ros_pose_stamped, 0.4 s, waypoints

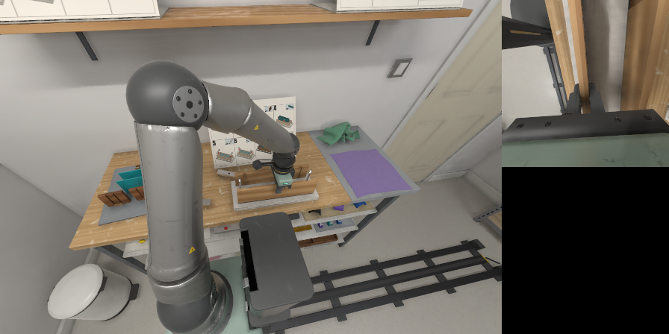R -256 -309 949, 0 0 -100, -2 -100 0, 12. Base. Head -100 48. Camera -81 72 1526, -12 -66 -74, -98 17 0
pose: {position: {x: -0.2555, y: -0.3087, z: 0.9490}, orientation: {x: 1.000, y: -0.010, z: 0.001, w: 0.001}}
gripper: {position: 0.0118}
base: {forward: 0.0000, left: 0.0000, turn_left: 0.000}
head: {pan: -1.745, tilt: 0.838}

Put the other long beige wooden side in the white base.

pose: {position: {x: -0.2556, y: -0.3092, z: 0.9480}, orientation: {x: 1.000, y: -0.010, z: 0.001, w: 0.000}}
gripper: {position: 0.0000}
base: {forward: -0.0002, left: 0.0001, turn_left: 0.000}
head: {pan: -1.744, tilt: 0.838}
